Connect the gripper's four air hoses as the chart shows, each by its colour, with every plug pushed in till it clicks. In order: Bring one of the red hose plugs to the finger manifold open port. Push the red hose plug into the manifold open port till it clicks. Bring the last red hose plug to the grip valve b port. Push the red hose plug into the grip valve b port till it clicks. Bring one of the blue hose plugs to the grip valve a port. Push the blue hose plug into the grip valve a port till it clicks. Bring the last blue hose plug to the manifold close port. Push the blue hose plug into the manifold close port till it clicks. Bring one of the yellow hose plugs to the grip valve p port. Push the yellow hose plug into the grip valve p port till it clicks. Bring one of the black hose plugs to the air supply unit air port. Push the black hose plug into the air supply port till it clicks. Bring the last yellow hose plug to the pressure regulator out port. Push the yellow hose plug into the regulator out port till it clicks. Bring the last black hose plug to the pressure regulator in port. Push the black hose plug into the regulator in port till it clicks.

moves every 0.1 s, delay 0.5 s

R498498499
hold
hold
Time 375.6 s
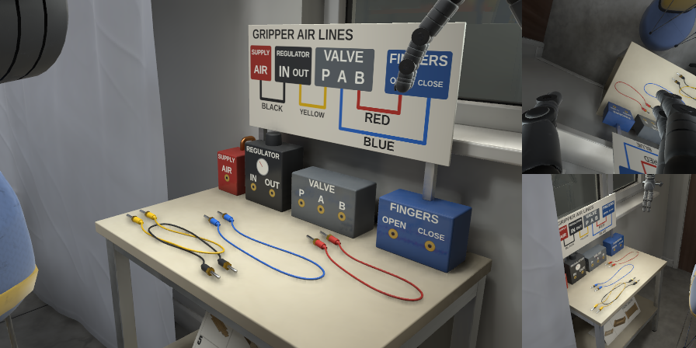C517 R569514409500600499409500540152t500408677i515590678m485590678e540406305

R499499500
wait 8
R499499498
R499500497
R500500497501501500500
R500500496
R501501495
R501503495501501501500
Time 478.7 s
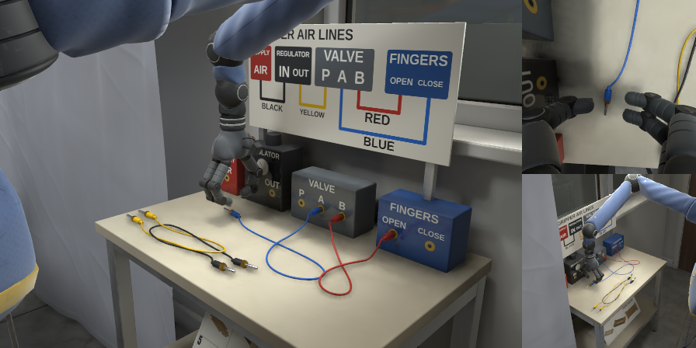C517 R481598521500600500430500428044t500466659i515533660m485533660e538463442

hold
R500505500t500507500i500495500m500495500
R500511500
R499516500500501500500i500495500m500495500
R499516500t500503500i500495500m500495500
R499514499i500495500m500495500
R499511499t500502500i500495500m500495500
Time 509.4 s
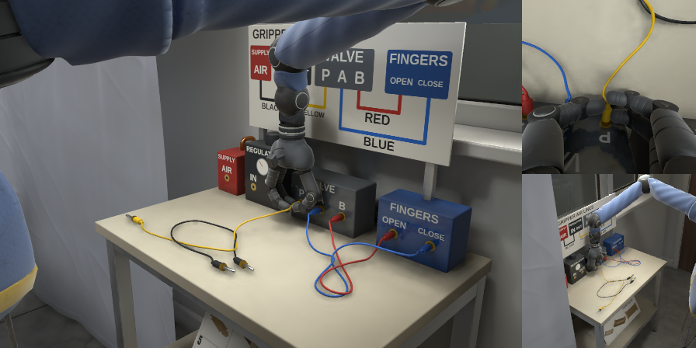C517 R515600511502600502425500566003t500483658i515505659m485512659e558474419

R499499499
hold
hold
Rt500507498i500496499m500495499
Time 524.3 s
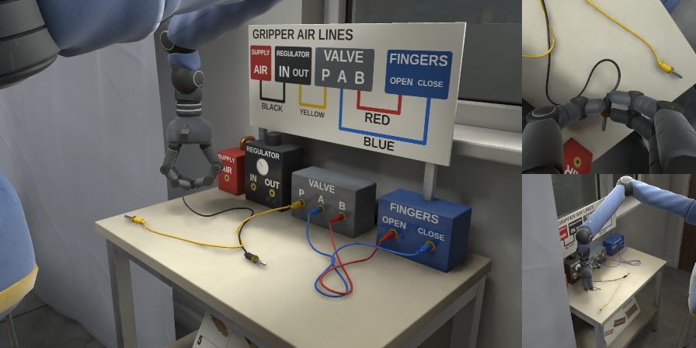C517 R454591528500600495401500513007t500482659i515511661m485512661e522464458

R505503508
R502500502501500500500t500509496i500492496m500492496
Rt500508497i500493497m500493497
hold
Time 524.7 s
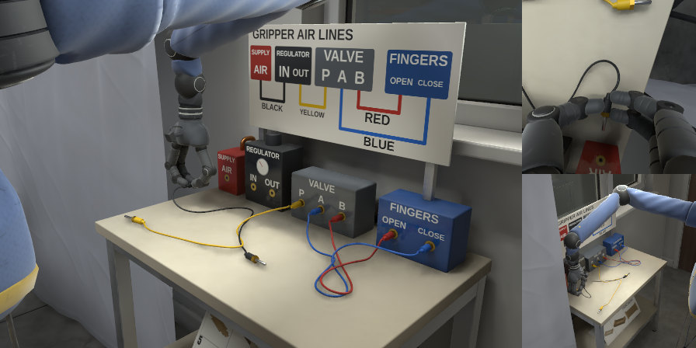C517 R451596544497600495422501562007t500482659i515511661m485512661e514474465

Rt500508496
Ri500493496
hold
hold
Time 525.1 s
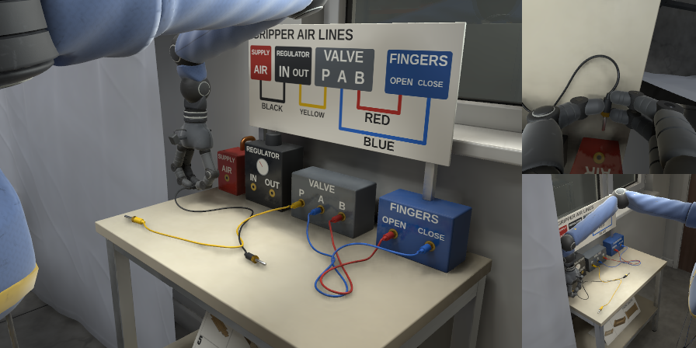C517 R453599549496600495424500565007t500482659i515511661m485512661e512477466

R514498514t500509495i500492496m500492496
R527498526t500510494i500491495
R525498524m500491495
R515499514t500511494i500490495m500490495e492500505
R508499507501499498500t500512493i500489494m500489494
R505498505502499498500t500510495i500491495m500491495
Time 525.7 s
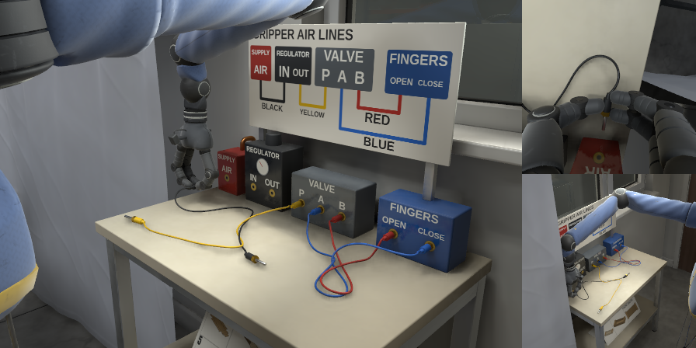C517 R453599549496600496424500565007t500482659i515511661m485512661e513477466

R505499505503500498500
R506499506504500497500
R507498507504500496500
R506497507504500497500
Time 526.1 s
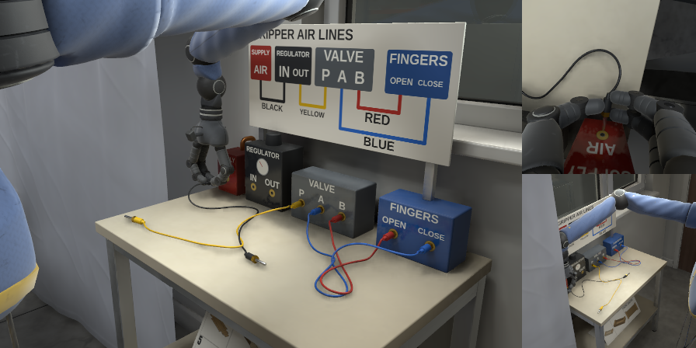C517 R462599558496600495424500565007t500482659i515510661m485512661e510477468

R504497505t500511494i500491495m500490495
R502498502501501499500t500513493i500490494m500490494
Rt500514492i500489494m500489494
hold
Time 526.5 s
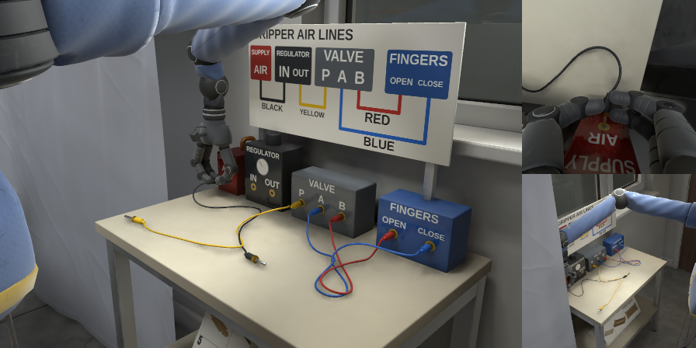C517 R465599560499600499424500565007t500482659i515510661m485512661e510476468

hold
R500498500t500510494i500494495m500494495
R499498499t500503497i500502498m500502498
R497499496t500498499i500508499m500507499
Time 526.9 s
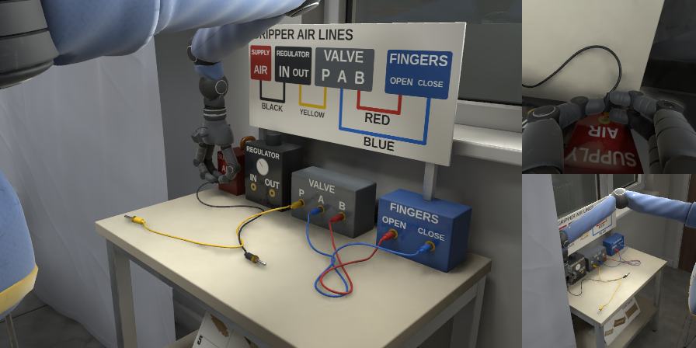C517 R466599562502600502424500565006t500482659i515510661m485511661e510476468

R494500493500501500500t500497500i500508500m500508500
R492501492t500496500i500508500m500507500
R493501492500501500500i500506500m500503500
R495500495t500499500i500504501
hold
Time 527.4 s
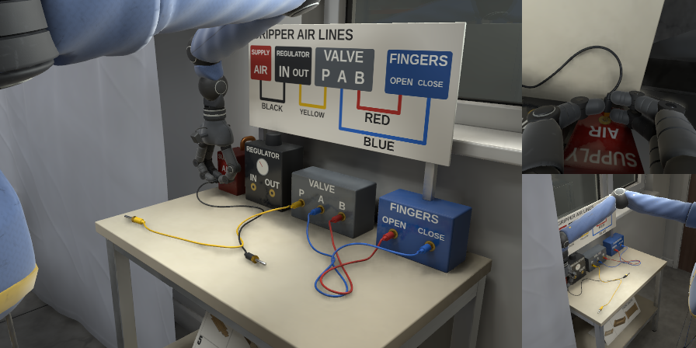C517 R467599562502600502424500565008t500482659i515512660m485513660e510476468

R499499499m500499500
Ri500499500
Ri500498500
Ri500497500
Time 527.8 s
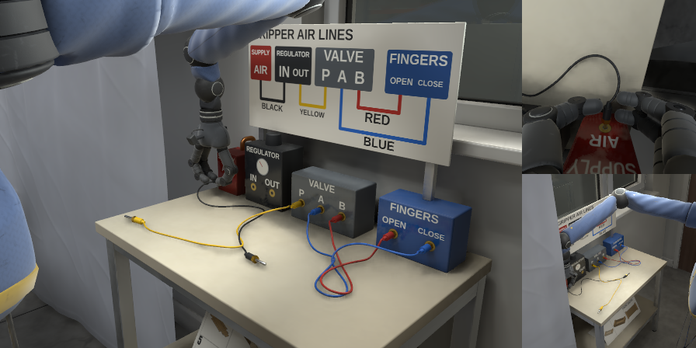C517 R464600559502600502425500566020t500479658i515521659m485520660e511476467

Rt500505500i500495500m500495500
Ri500495500
Ri500494499m500495500
Rt500498500i500494499m500495500
Ri500494499m500499500
Ri500494500m500501500
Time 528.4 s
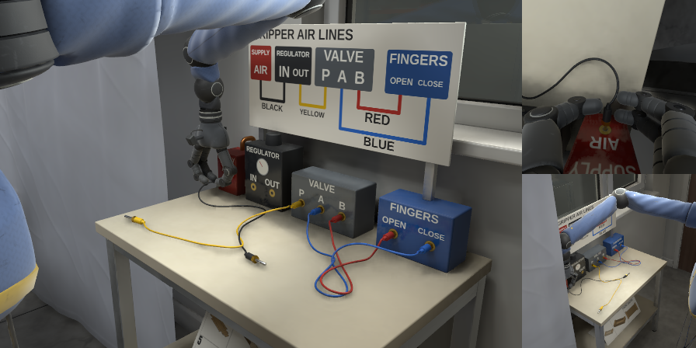C517 R464600559502600502425500566019t500479658i515521660m485519660e512477467

Ri500494500
Ri500494499
Ri500493499
Ri500493499
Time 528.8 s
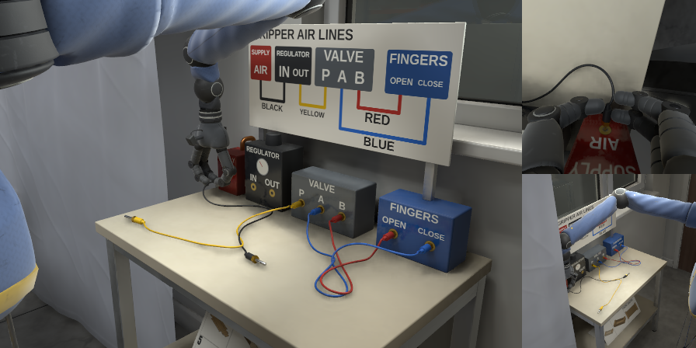C517 R464600559502600502425500566011t500481659i515516660m485514660e512477467

Ri500493499
Rt500503499i500497498m500498499
Rt500507497i500495496m500495498
Rt500510495i500492494m500492496
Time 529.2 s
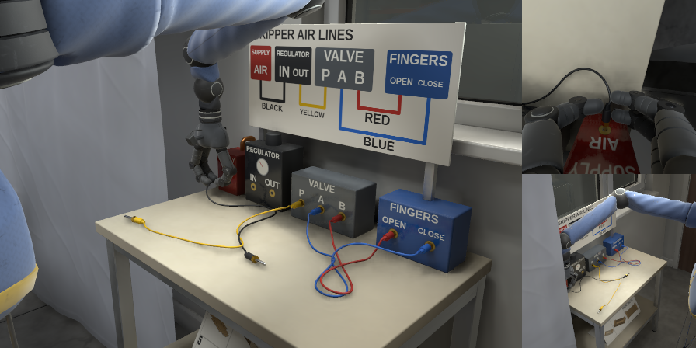C517 R464600559502600502425500566011t500480659i515511661m485515660e512477467

Rt500510495i500491494
Rt500509496m500493497
Ri500492496
hold
Rt500509496m500492497
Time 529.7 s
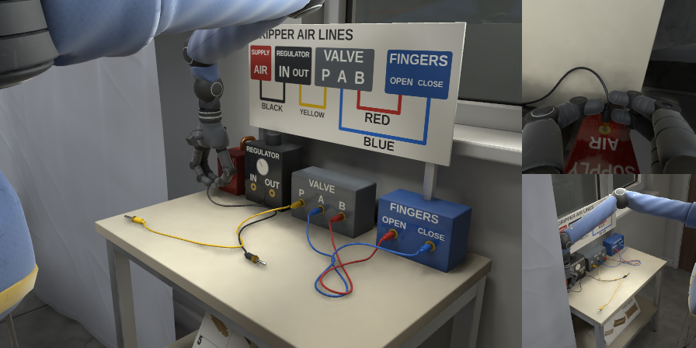C517 R464600559502600502425500566007t500482658i515508661m485514659e512477467

Ri500492496
R501498502
R503499504
R505499506
R507499507
R509498508
R509499508
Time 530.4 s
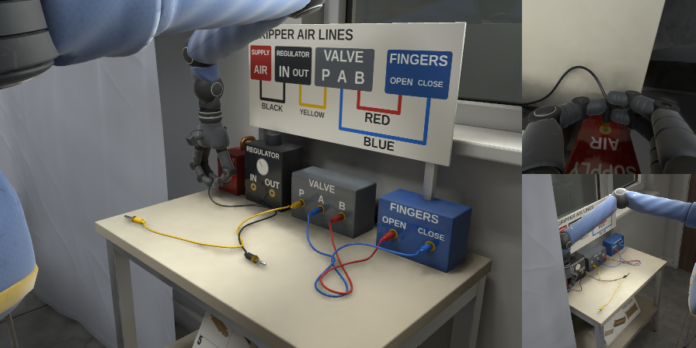C517 R464600559502600502425500566003t500484658i515506660m485513660e512477467

R507499507
hold
R504498504
R502498502
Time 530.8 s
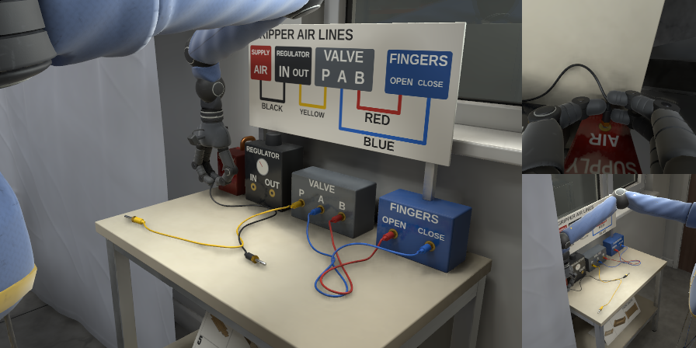C517 R465600561502600502425500566003t500484658i515506660m485513660e511477467

R501498501
R499498499
R499498499
hold
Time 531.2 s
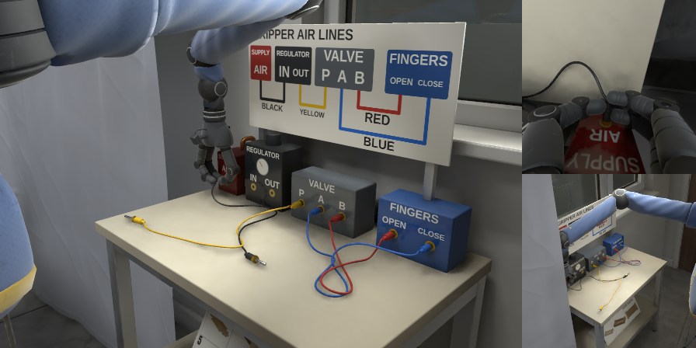C517 R466600561502600502425500566003t500484658i515506660m485513660e511477468

hold
Rt500507496i500495496m500494497
Rt500497499i500507499m500504499
Rt500486502i500519500m500514500
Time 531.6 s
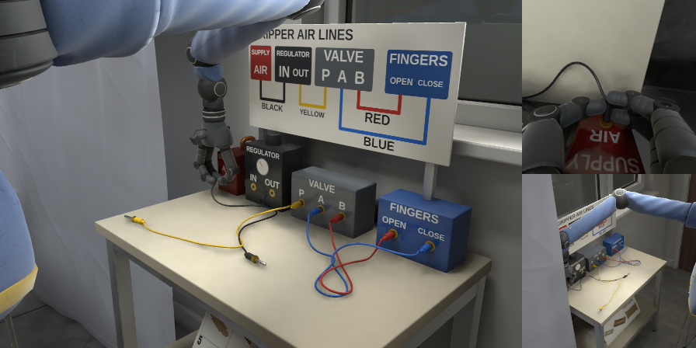C517 R466600561502600503425500566003t500484658i515506660m485513660e511477467

Rt500482501i500519500m500518500
Rt500484501i500523500m500516500
R498499499t500492500i500513500m500509500
Ri500507500
Ri500501500
R495496496t500501500
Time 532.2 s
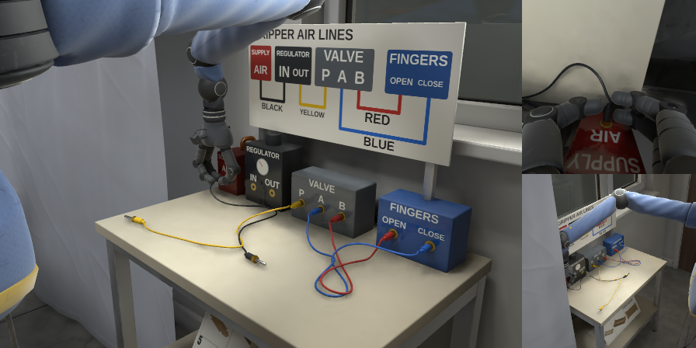C517 R466600561502600502425500566019t500477659i515517660m485521660e511477467

R489492490e498495501
R482485482
R475476474e506485494
R470472468500493500500e501468494
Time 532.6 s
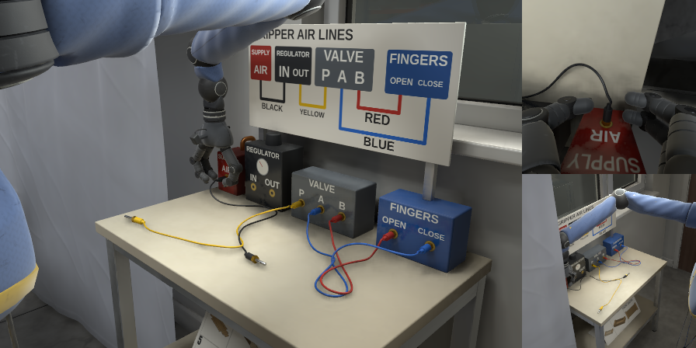C517 R466600561502600502425500566045t500465659i515533660m485533660e511477467

R466474463499481500500e498463494
R466479463498468500500e498470494
R469486465498459500500e498478495
R473491469498454500500e499487497
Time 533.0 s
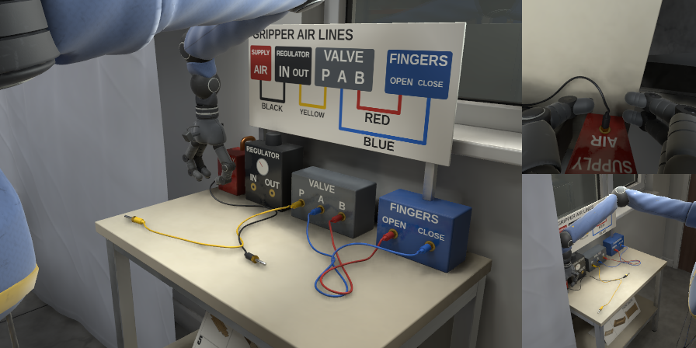C517 R461596556502600502425500566044t500466659i515533660m485533660e512474466

R475495471498453500500e498492499
R475498472498453500500e495490500
R475500473499453500500e492487501
R474503472499454500500e490488503
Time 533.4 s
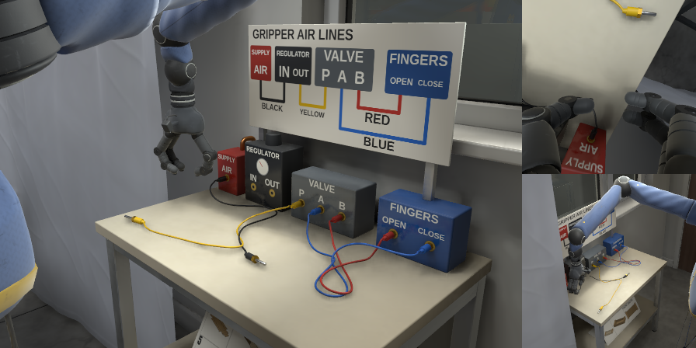C517 R448586541501600503407500537044t500466659i515533660m485533660e513460463

R473507469499454499500e488491505
R474514469499459499500e487498507
R476520472499468500500e488505509
R481523479499479500500
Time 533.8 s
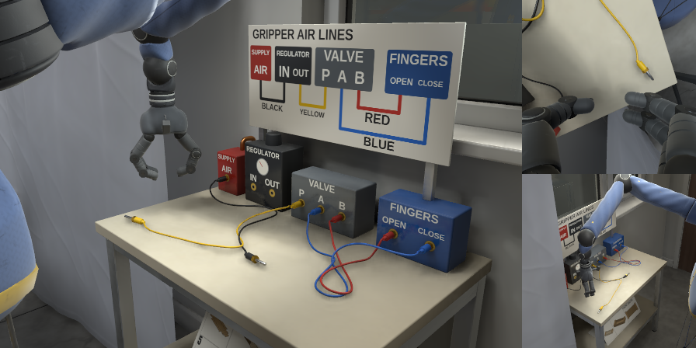C517 R438585528500600502405501469044t500466659i515533660m485533660e512454462

R489522487499490500500
R495515494
R498506498
R499500500
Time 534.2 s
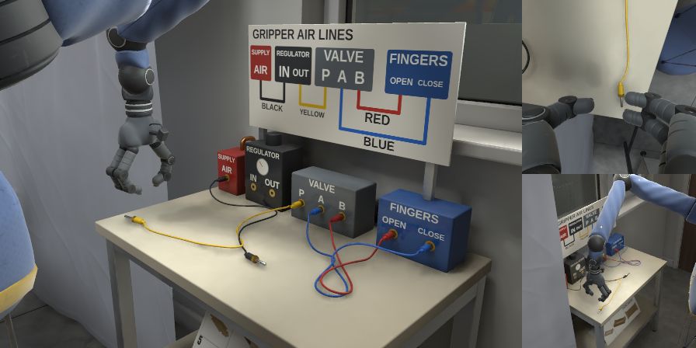C517 R427590515501600501442501418044t500466659i515533660m485533660e507449463

hold
hold
hold
hold
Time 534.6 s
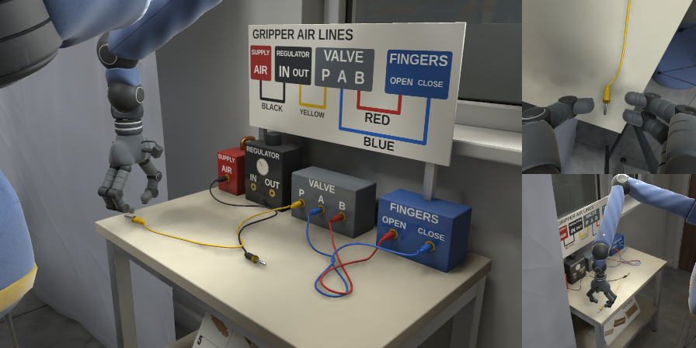C517 R423598511501600500454500411044t500466659i515533660m485533660e503453467

hold
R500505500501499500500t500506500i500495500m500495500
R501512501501498500500
R501516501i500495500
R499516500t500503500i500495500m500495500
R498514499t500502500i500495500m500495500
R498511499i500495500e498508503
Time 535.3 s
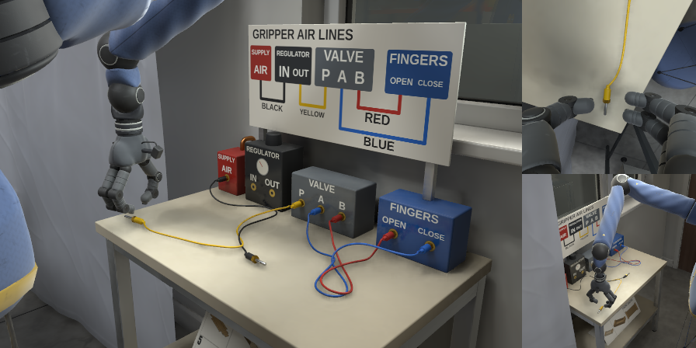C517 R423598511500600500454500411044t500466659i515533660m485533660e503454467

R499508499t500503499i500495500m500495500
R499506500i500495500m500496500
R500503500t500503500i500495500m500496500
Rt500503500i500495500m500496500
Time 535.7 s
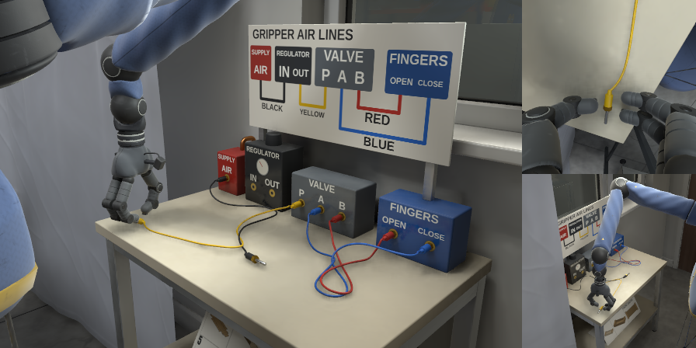C517 R424605511500600500455500410031t500473659i515526660m485527660e504459468

R499501500500500500500t500504501i500496501m500496501
Ri500496501m500496501
Rt500504501i500496501m500496501
R500501499t500504500i500495500m500495500
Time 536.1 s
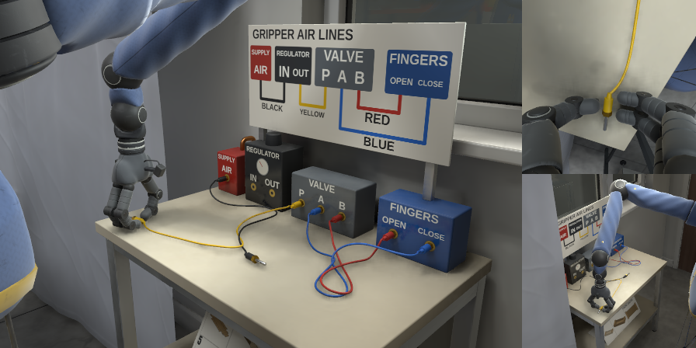C517 R423609511500600500455500410023t500475658i515520659m485521659e503461469

Rt500504500i500495500m500495500
Rt500500499i500499500m500499500
Rt500503498i500498499m500498499
Rt500506496i500496497m500496497
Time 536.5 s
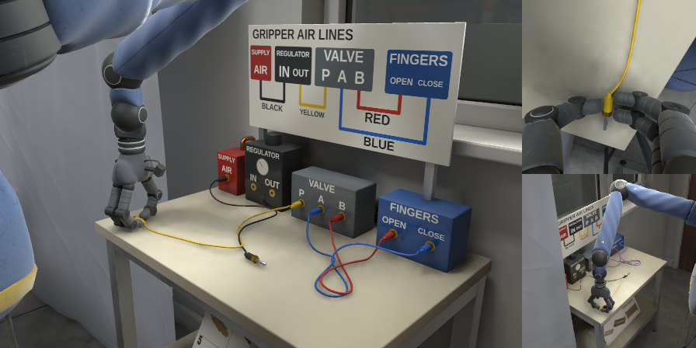C517 R423608511500600500455500410014t500479659i515515660m485517660e503461469

R499500500t500509496i500494497m500494497
R499495500t500508496
R499489499t500509496i500493497m500493497
R500482499t500506497i500495498m500495498
R501478499
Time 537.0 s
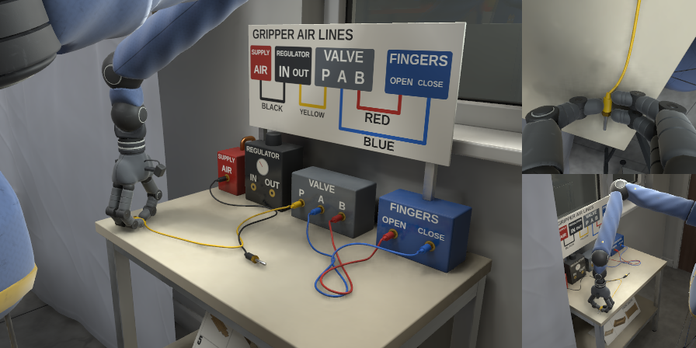C517 R423609511500600500455500410010t500481658i515513660m485514660e503461469

R503477500
R504480500e505486493
R503488500
hold
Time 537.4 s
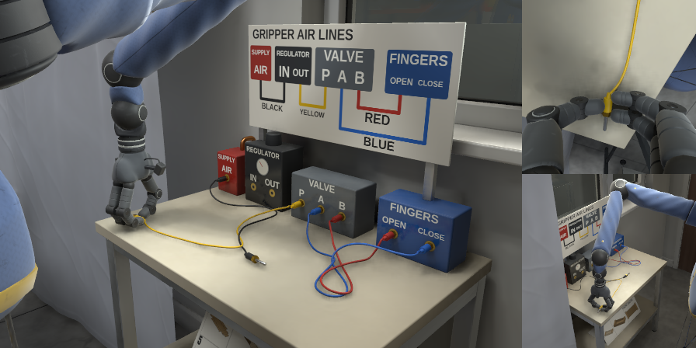C517 R424607511500600500455500410008t500482658i515512659m485513659e503460469

hold
hold
hold
R511490500500504500500
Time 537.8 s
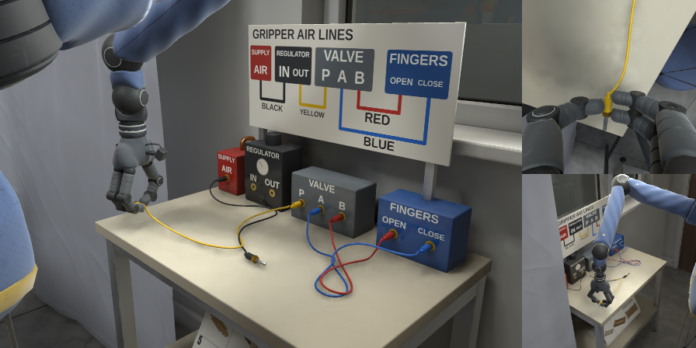C517 R425598511500600501455501411008t500482658i515512660m485513660e505454466

R524481500500511500500
R536479500499523500500t500507497i500494498m500494498
R542484500499535499500t500506497m500495498e530500479
R542489501498542499500t500507497m500494498e528502480
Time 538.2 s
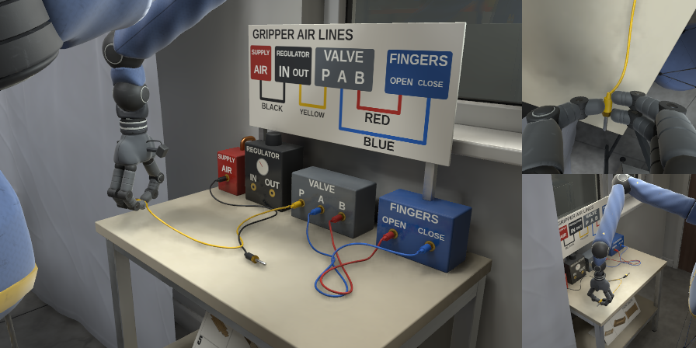C517 R426597511500600500455500410008t500482658i515512660m485513660e505453465

R538493500498543499500t500508496i500493497m500493497
R535497500498544499500t500509495i500492496
R534499500498544499500m500492496e524514484
R534502500498544499500t500510495e523515484
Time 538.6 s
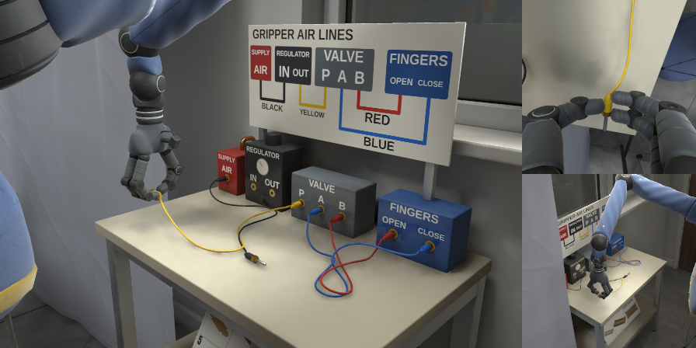C517 R437591512500600500435500424008t500482658i515512660m485513660e513451460

R535504500498544500500e525518482
R538507501498543500500e526522481
R540511502498541500500e526523480
R538516504499533500500e520522484
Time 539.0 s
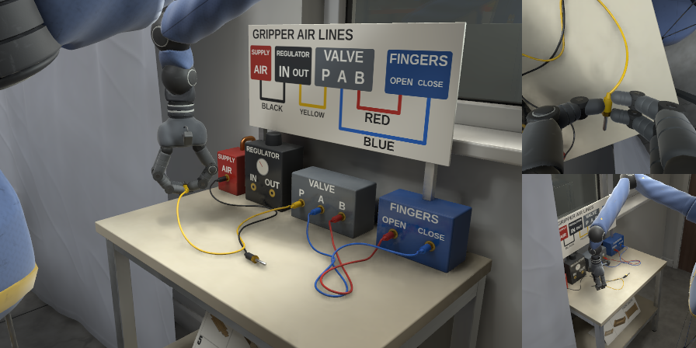C517 R454589512500600497402499480008t500482658i515512660m485513660e526453451

R533518506500522500500e515519488
R523514508500511500500e507513495
R515508509t500508496i500493497m500493497
R506503505m500494497
